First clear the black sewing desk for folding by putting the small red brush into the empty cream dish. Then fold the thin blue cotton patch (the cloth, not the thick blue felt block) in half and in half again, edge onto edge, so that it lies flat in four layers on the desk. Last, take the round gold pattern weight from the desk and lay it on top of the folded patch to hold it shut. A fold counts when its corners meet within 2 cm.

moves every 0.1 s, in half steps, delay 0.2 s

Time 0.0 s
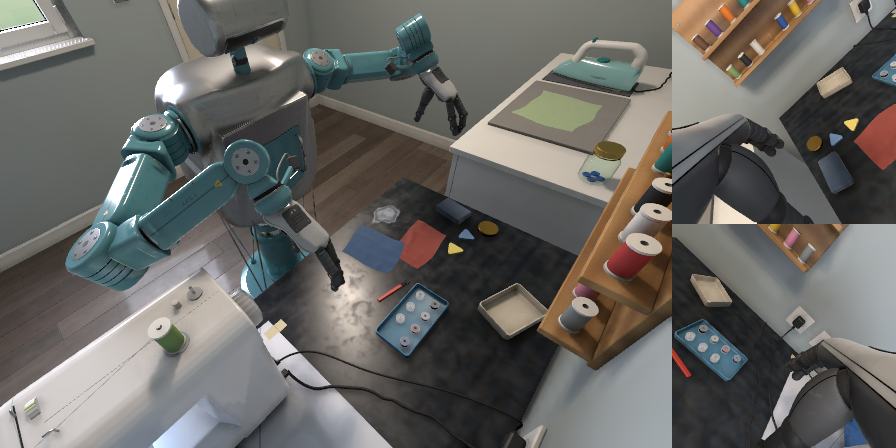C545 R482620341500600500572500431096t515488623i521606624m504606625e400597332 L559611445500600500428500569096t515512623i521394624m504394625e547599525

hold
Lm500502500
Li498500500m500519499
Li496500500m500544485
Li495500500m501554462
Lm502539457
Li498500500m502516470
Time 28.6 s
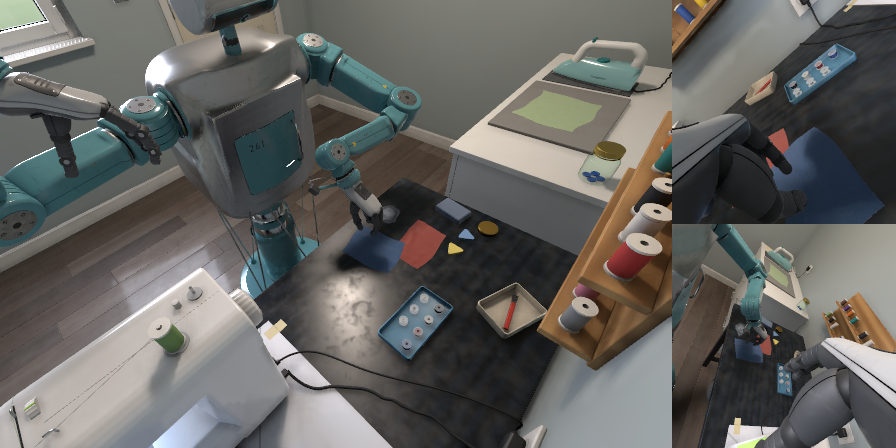C545 R413562349500600500596500528096t515488623i521606624m504606625e358576342 L509658398500600499418500557012t515473624i516434625m507457574e538609466

L494500505
hold
hold
L502518499502502499500
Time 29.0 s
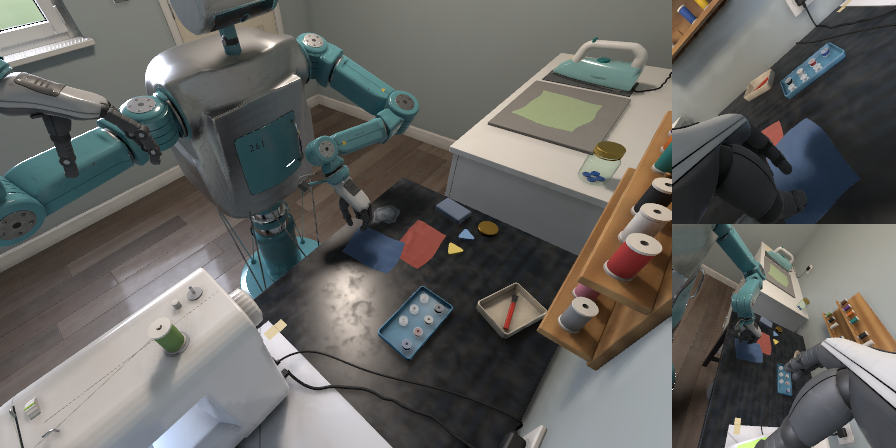C545 R413562349500600500596500528096t515488623i521606624m504606625e358576342 L502658402500600499418500557012t515473624i516434625m507457574e537611465

L503538500
L501550502500502500500
L500552503
L500544500
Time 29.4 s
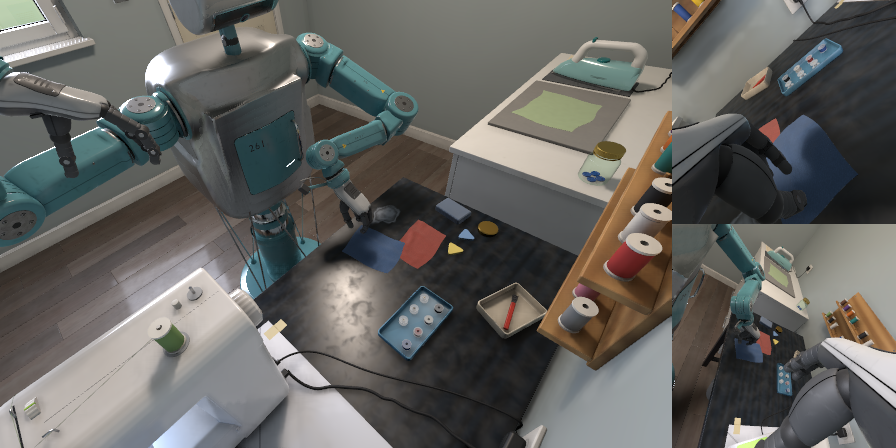C545 R413562349500600500596500528096t515488623i521606624m504606625e358576342 L503662402500600500418500557012t515473624i516434625m507457574e537613466

L500532500e497508503
L500516500
hold
Lt500498500i500501500
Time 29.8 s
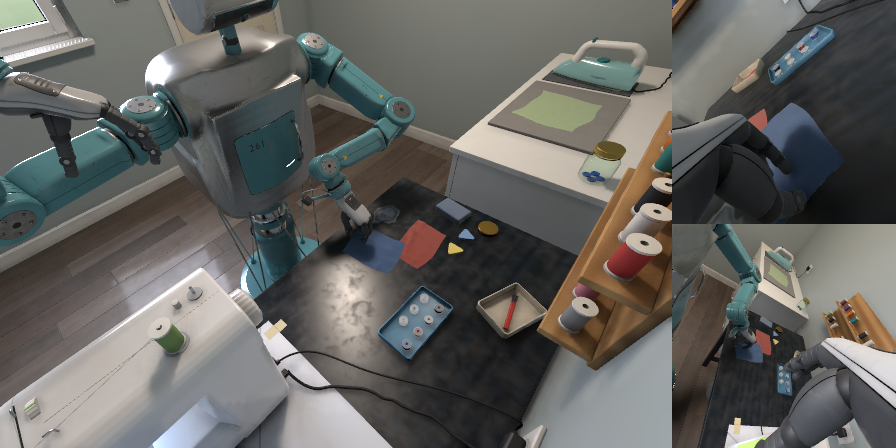C545 R413562349500600500596500528096t515488623i521606624m504606625e358576342 L503672403500600500418500558012t515473624i516434625m507457574e535616467

Lt500494499i500505499m500500498
Lt501491498i501508498m500500497
L500504500m500500497
Li501503499m500500497
Lt500498500m500500497
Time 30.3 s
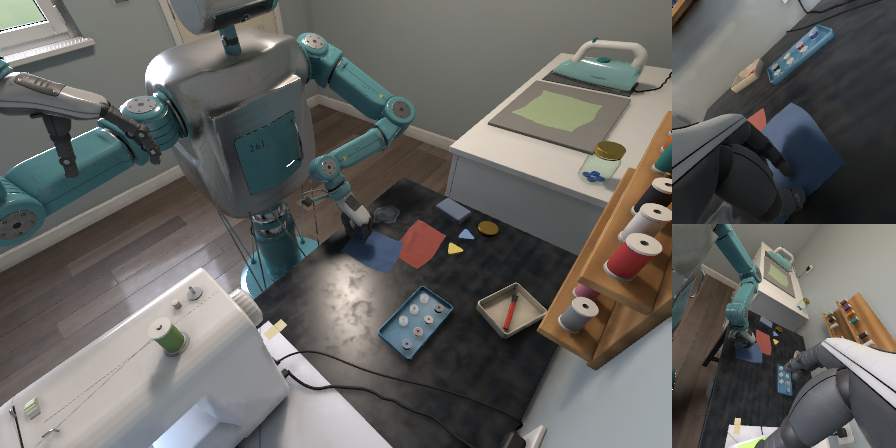C545 R413562349500600500596500528096t515488623i521606624m504606625e358576342 L502672403500600500418500558008t515470624i516438624m507457573e535616467

L500502500i500499501m500500497
Lm500500497
Li499500500m500500497
Lt500499500i499501500m500500497
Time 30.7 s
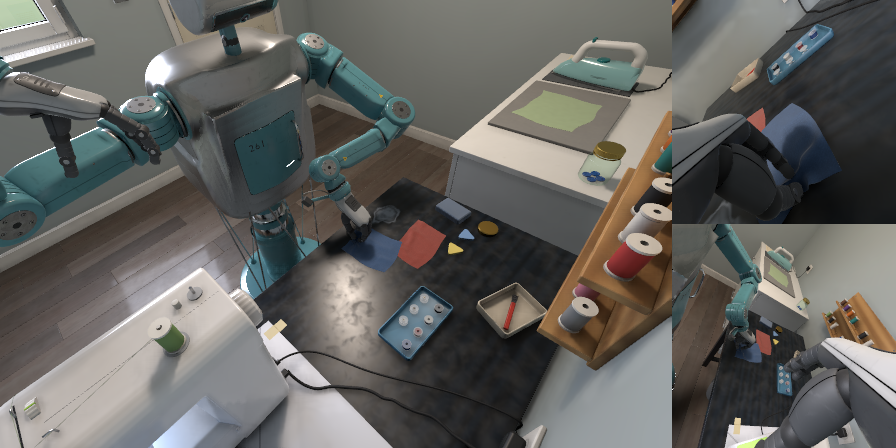C545 R413562349500600500596500528096t515488623i521606624m504606625e358576342 L502672403500600500418500558000t516465622i517442623m507456569e535616467

hold
Lm500499498
hold
hold
L504488499504500505500
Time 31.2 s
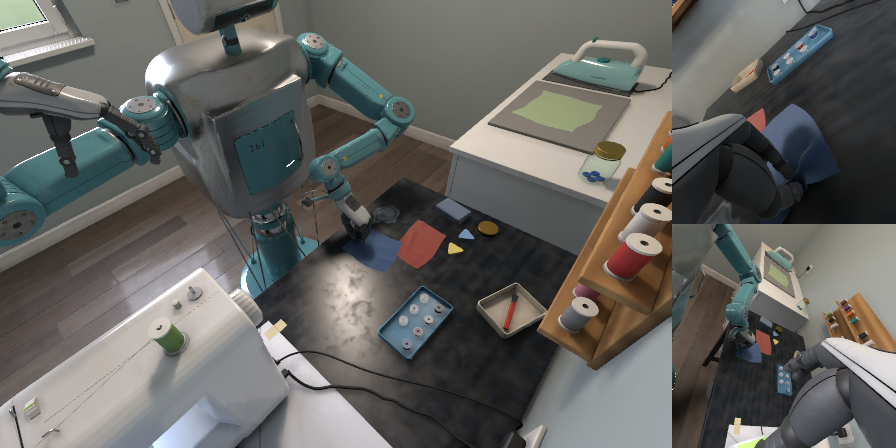C545 R413562349500600500596500528096t515488623i521606624m504606625e358576342 L502672403500600500418500558000t516464623i516443623m507456564e535616467

L509474495506500511500t500499500
L515460490509500514500t500499500
L519454489510500515500i500501500
L532454482510500518500t499503502i499496502m499501510
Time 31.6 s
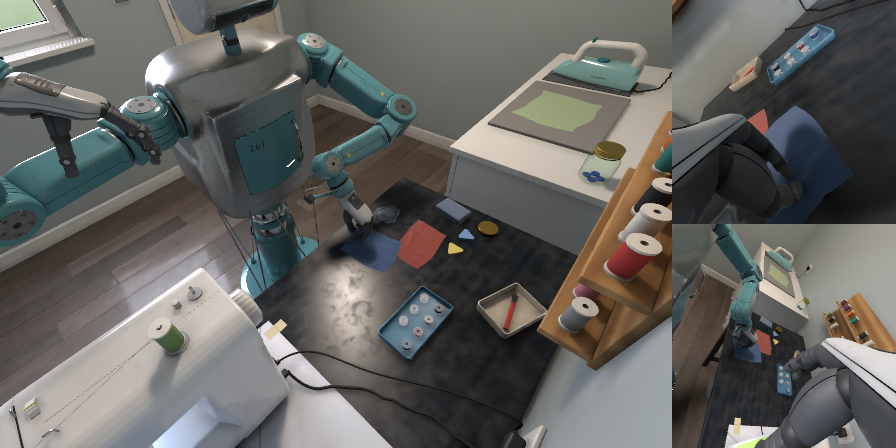C545 R413562349500600500596500528096t515488623i521606624m504606625e358576342 L503669402497600502418496558000t516464623i516443624m507455564e536615468

L542462476511500519500t499501502i499499502
L550480469512500521500t500499501i500501501e516470500
L551498468514500523500t500496500i501505500
L547514472511500519500t500495500i501505500
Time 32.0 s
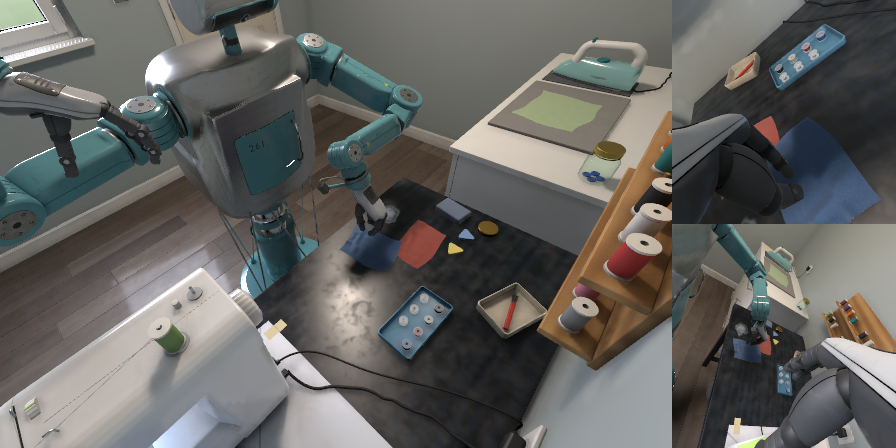C545 R413562349500600500596500528096t515488623i521606624m504606625e358576342 L510660398482598511420479557001t515465624i516441626m506457573e540609468

L526514484506500511500t500496500i501505500
Lt500496500i500505500
L500500500t500499499i500502499
L498500501500500500500t500495498i500505498m500500499
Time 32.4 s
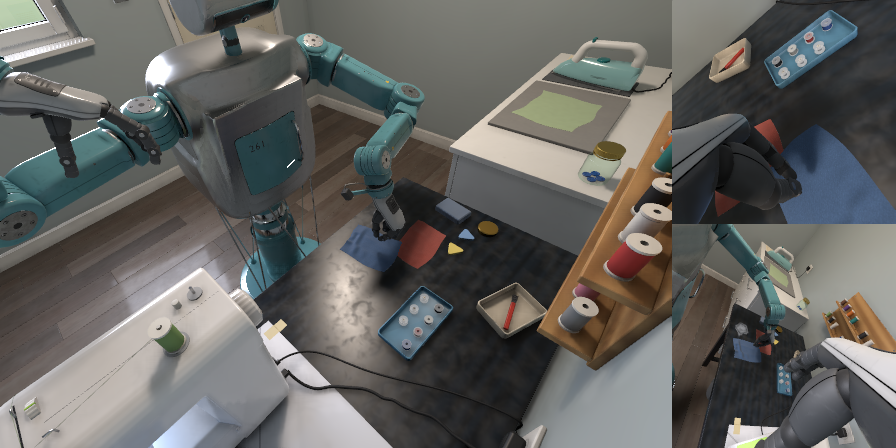C545 R413562349500600500596500528096t515488623i521606624m504606625e358577342 L517662394471594517423466555000t515460624i517446626m506456574e541606467

L489500506497500497500t500498499i500502499
L477498514494500489500t500506500i499494500m501500500
L461496525489500481500t500512500i499487500m500500501
L447496533484500474500t500512500i499487500
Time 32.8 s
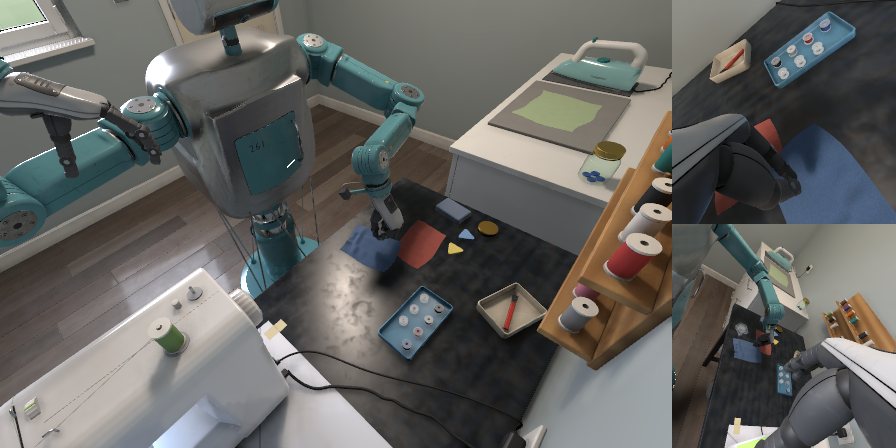C545 R413562349500600500596500528096t515488623i521606624m504606625e358577342 L516662395473595516423468555000t515460624i516447625m506456573e541607468

L443494534483500473500
L446494532485500473500
L456496526489500481500e485510479
L468498518491498486500
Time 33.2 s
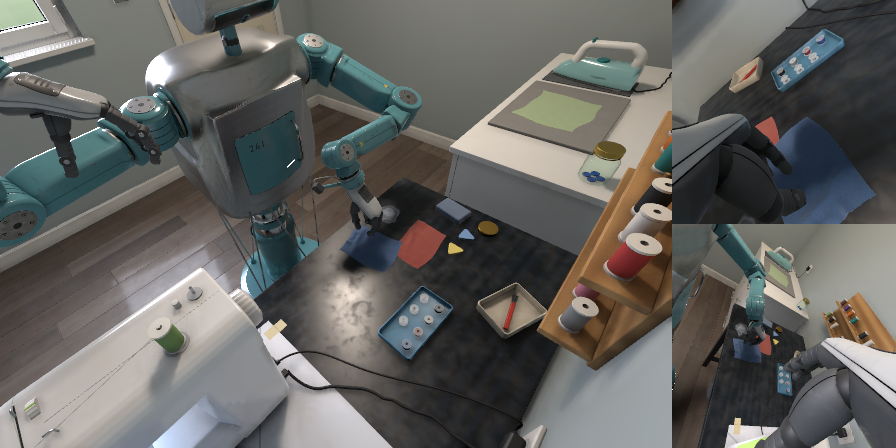C545 R413562349500600500596500528096t515488623i521606624m504606625e358577342 L506660401491599505419490558011t515472624i516434625m506456574e539610468

L483498511
L494500505500500497500
hold
hold
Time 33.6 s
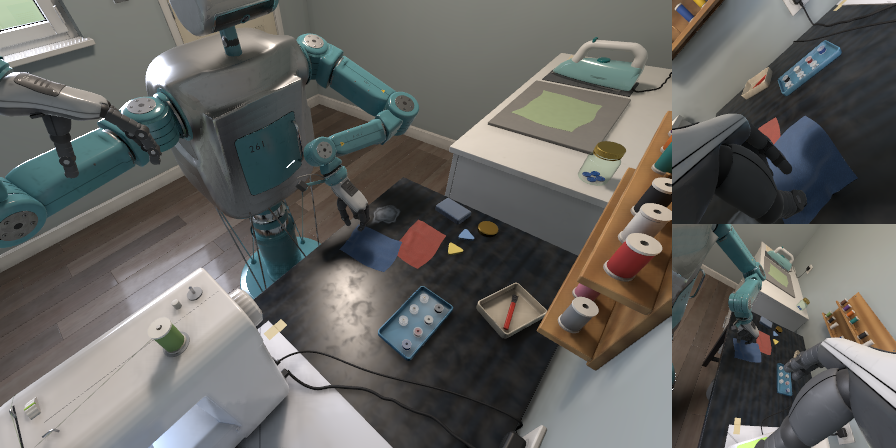C545 R413562349500600500596500528096t515488623i521606624m504606625e359577342 L501660404500600500418500557012t515473624i516434625m506456574e537612465

L503518497500502500500
L505534496500504500500
L506544498
L504546499
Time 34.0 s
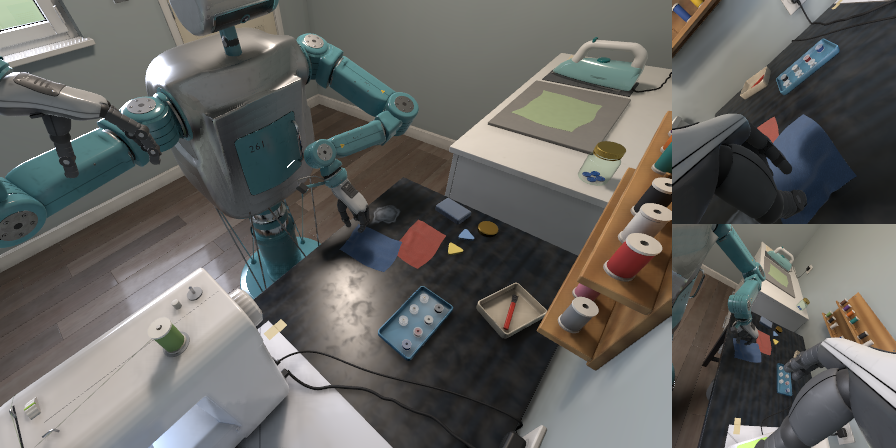C545 R413562349500600500596500528096t515488623i521606624m504606625e359577342 L501663404500600500419500558012t515473624i516434625m506456574e537612465

L501540502
L500528500
L500516500e498500501
hold
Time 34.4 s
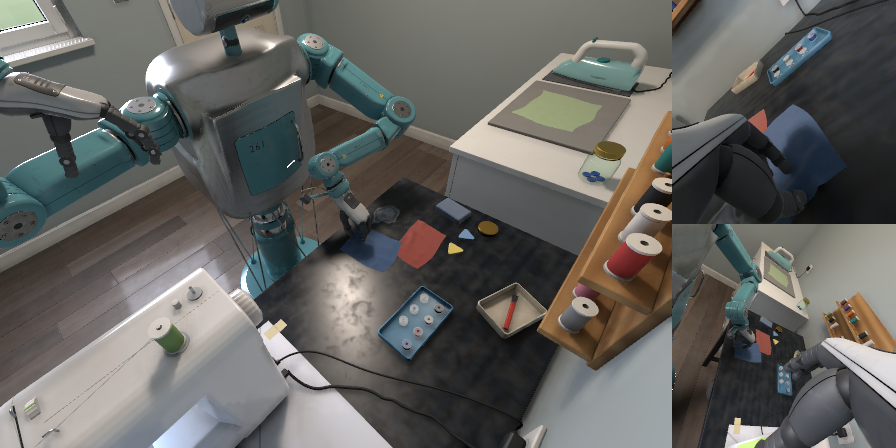C545 R413562349500600500596500528096t515488623i521606624m504606625e359577342 L502671404500600500419500559012t515473624i516434625m506456574e536616467

hold
L498506501t500500501
Lt500498501i499501501
Lt500496500i500503500
Lt500495500i500504500
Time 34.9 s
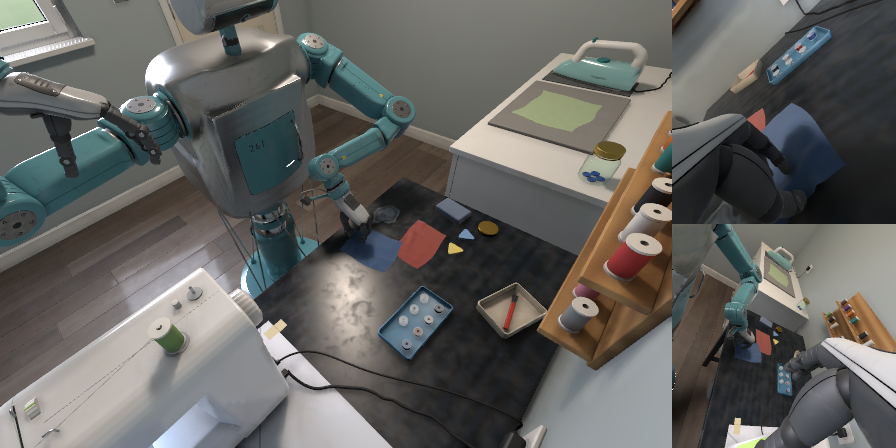C545 R413562349500600500596500528096t515488623i521606624m504606625e358577342 L502672403500600500419500559012t515472624i515435625m506456574e535616467

Lt501494500i501506500
hold
Li500503499
Lt501490498i501507498m500500498
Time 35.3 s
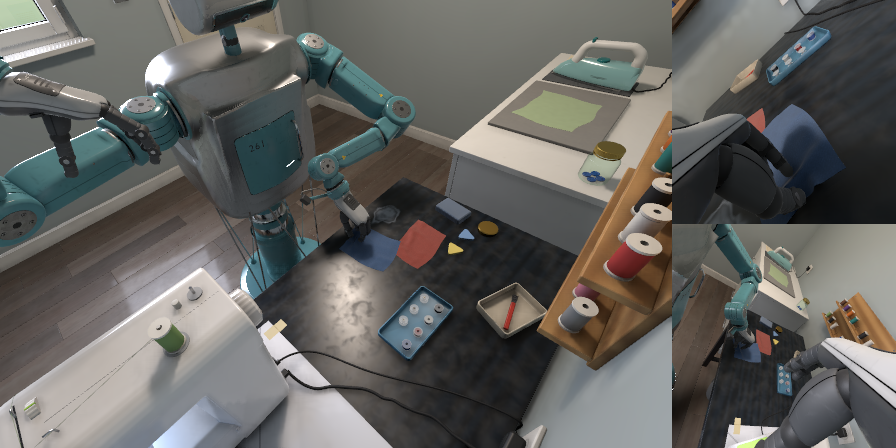C545 R412562349500600500596500528096t515488623i521606624m504606625e358577342 L501672403500600500419500559007t515470625i516439626m506456574e535616467

Lt501490497m500500497
Lm500500497
Lm500500497
Li500501500m500500497
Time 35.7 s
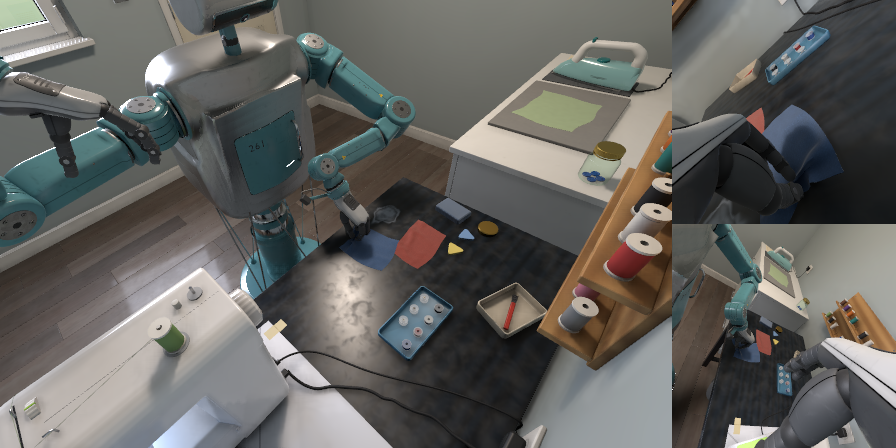C545 R413562349500600500596500528096t515488623i521606624m504606625e358577342 L501672404500600500419500559000t515463624i517446624m506456572e535616467

Lm500500497
Lm500500497
Lm500500497
Li500501500m500500497
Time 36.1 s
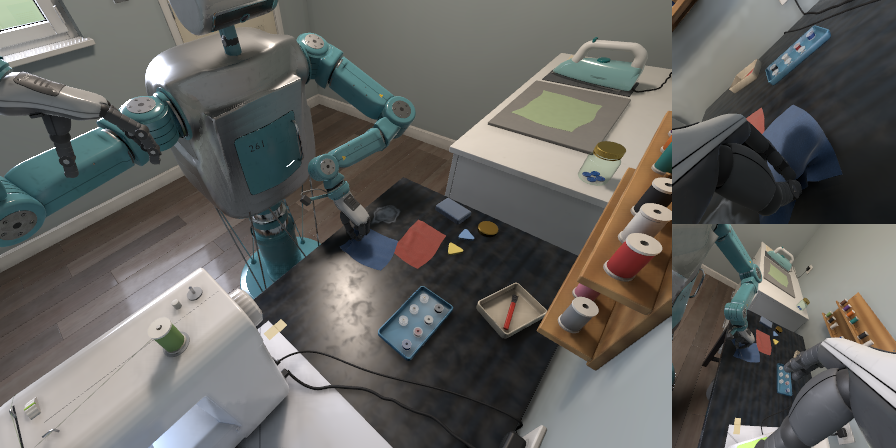C545 R413562349500600500596500528096t515488623i521606624m504606625e358577342 L501672403500600500419500559000t515462623i517447624m506456568e535616467

Lt500497500
hold
Lt500496499
Li500502499
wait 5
L504490499503500503500
L509476495505500509500
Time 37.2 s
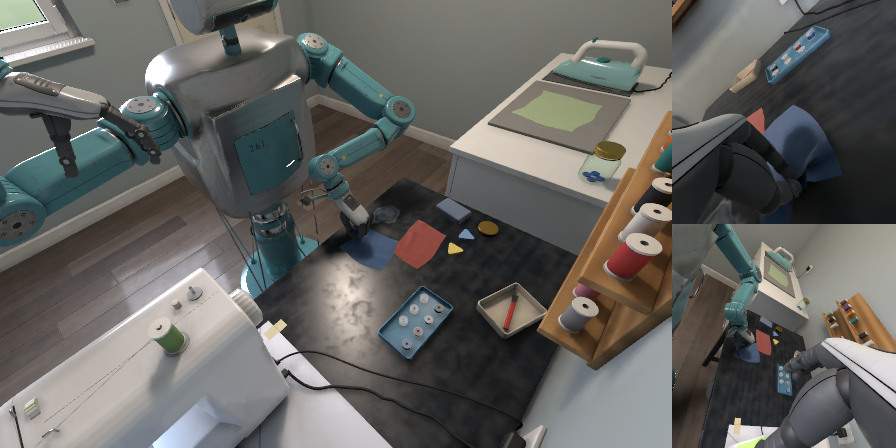C545 R413562349500600500596500528096t515488623i521606624m504606625e358577342 L501672403500600500419500559000t515461623i517447624m506456565e535616467

L514462491509500514500
L519454489511500517500
L529454481511500519500
L539462475512500521500
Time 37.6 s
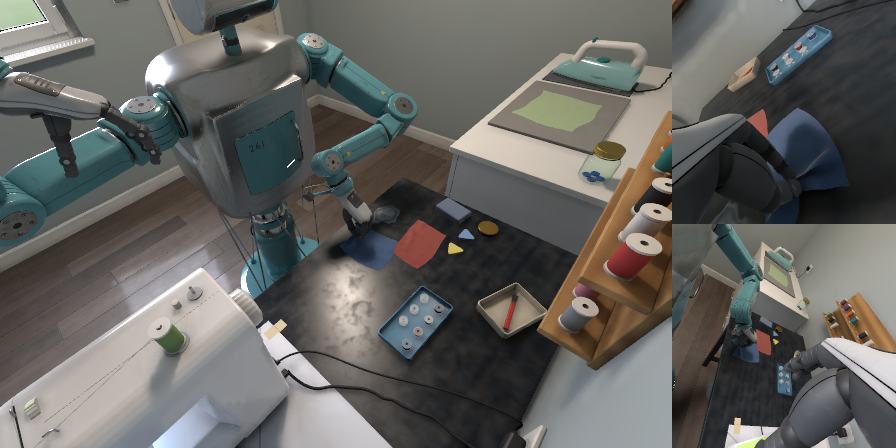C545 R413562349500600500596500528096t515488623i521606624m504606625e358577342 L503668403494600504419493559000t515461623i517447624m506456565e537613468

L548480470512500521500e516470500
L550500469512500521500
L545518473511500519500
L536530478510500518500
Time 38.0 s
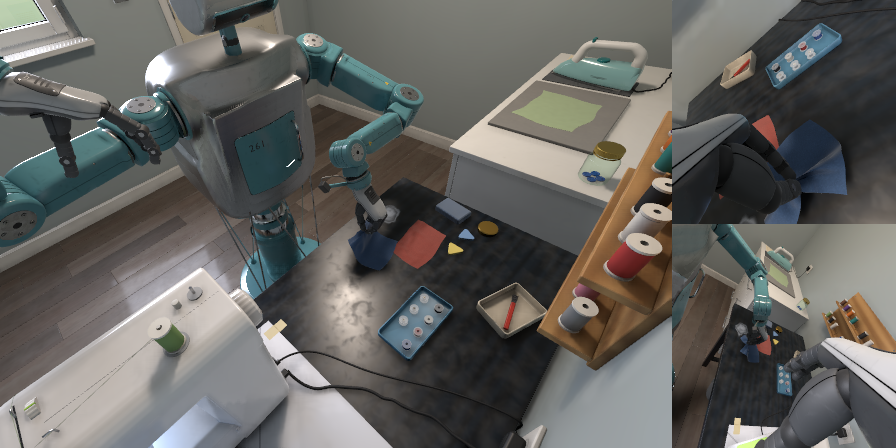C545 R413562349500600500596500528096t515488623i521606624m504606625e358577342 L509660399481598511421478558000t515461623i517447624m506456565e541607468

L526534484506500511500
L518532490
L511528494
L505524496
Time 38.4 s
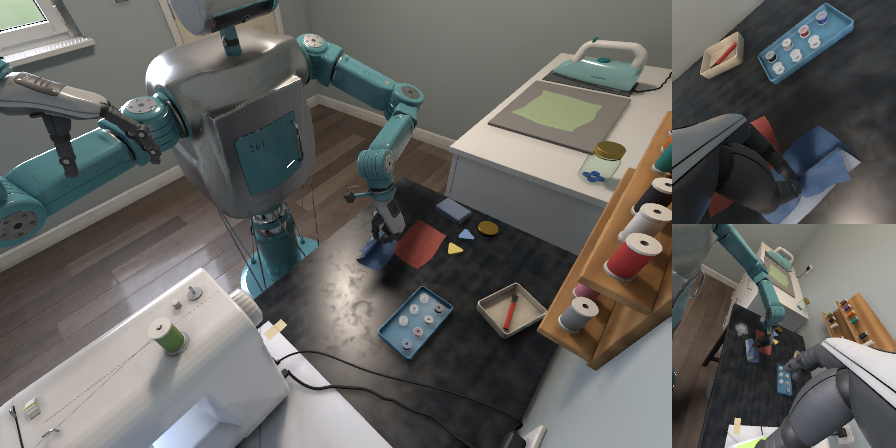C545 R413562349500600500596500528096t515488623i521606624m504606625e359577342 L517664394468593519425463555000t515461623i517447624m506456565e540607467

L503516497
hold
hold
hold
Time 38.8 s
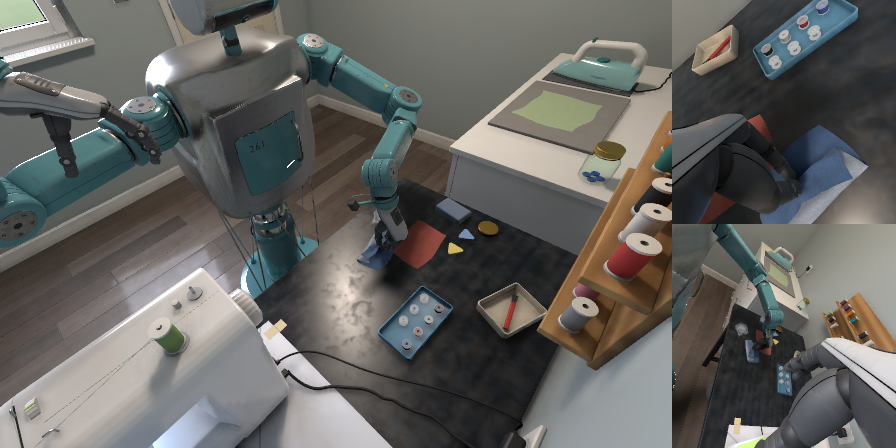C545 R413562349500600500596500528096t515488623i521606624m504606625e359577342 L519670393468593519426462555000t515461623i517447624m506456565e539609467

hold
Lt500499500i500499500m500500501
Lt500505501i499495501m500502503
Lt500509501i499490501m500501507
Lt500510501m500499505
Li499494501m500499504
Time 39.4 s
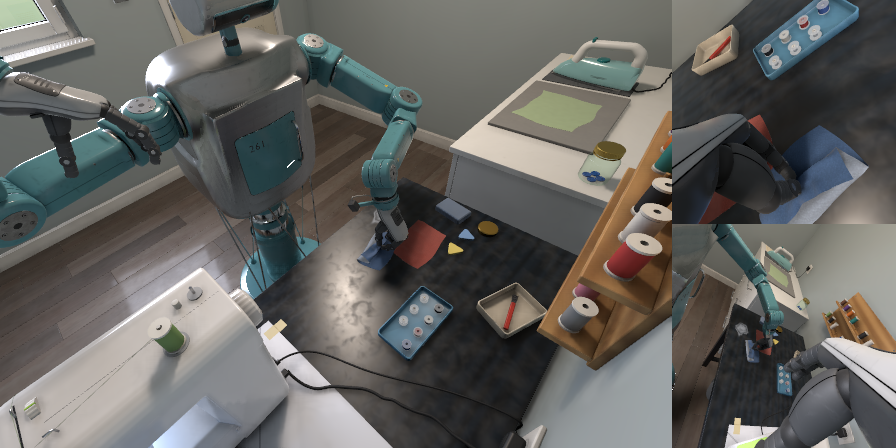C545 R413562349500600500596500528096t515488623i521606624m504606625e359577342 L519670393468593519425463555000t515461623i516445624m506457566e539609467

Lm500500502
Lt500501500m500500502
Lm500500502
hold
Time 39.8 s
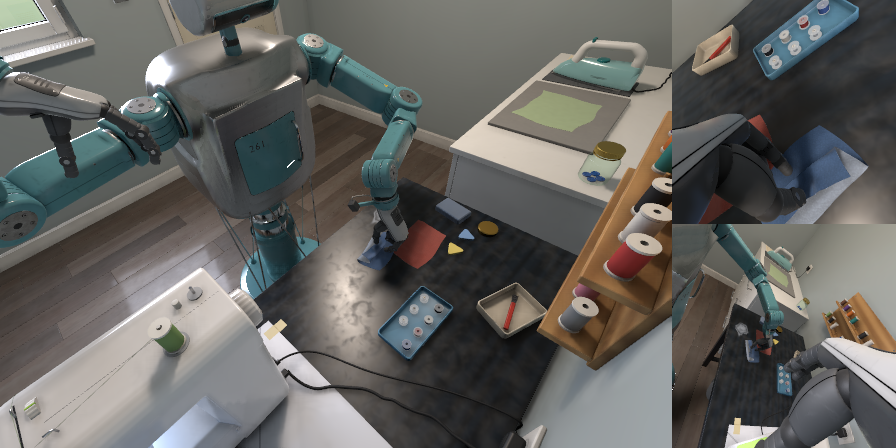C545 R413562349500600500596500528096t515488623i521606624m504606625e359577342 L519670393468593519425463555009t515471624i515436626m506456573e539609467

L500498500
L503490497
L509478495500504500500
L508476494496516498500
L505482496493530498500
L500484497489542499500
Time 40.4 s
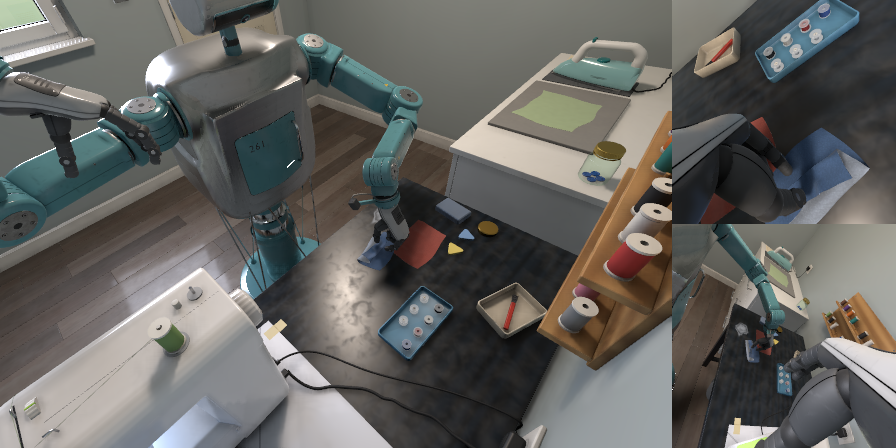C545 R413562349500600500596500528096t515488623i521606624m504606625e359577342 L520669392468593519426463556009t515471624i515436626m506457574e540608467

L499482498486550499500e516484526
L498482501485552497500e517482527
L498482501486554496500
L499482498486554496500
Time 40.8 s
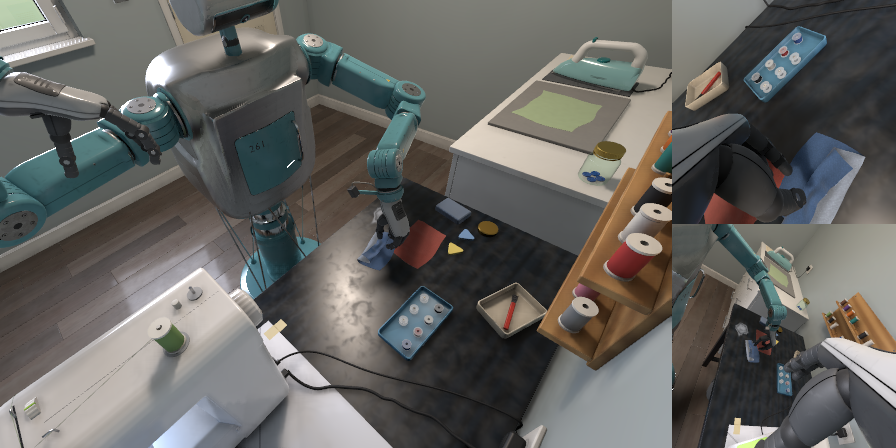C545 R413562349500600500596500528096t515488623i521606624m504606625e358577342 L521664392474594520441468574009t515471624i515436626m506457574e542606471

L500482497485554497500
L502486499485554497500
L502488496485554497500
L505492493485554497500
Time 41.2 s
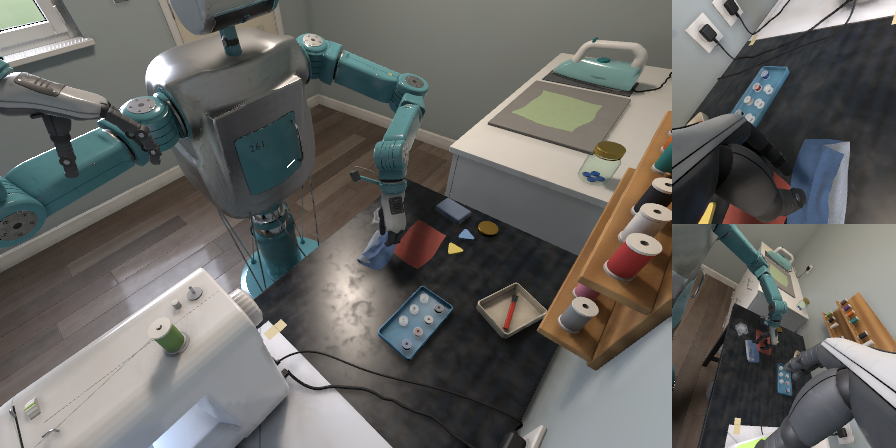C545 R413562349500600500596500528096t515488623i521606624m504606625e358577342 L521661391485597519474478594009t515471624i515436626m506457574e545603476

L506494492486554496500
L506496492487554497500
L508498491486554499500
L508502491487548497500
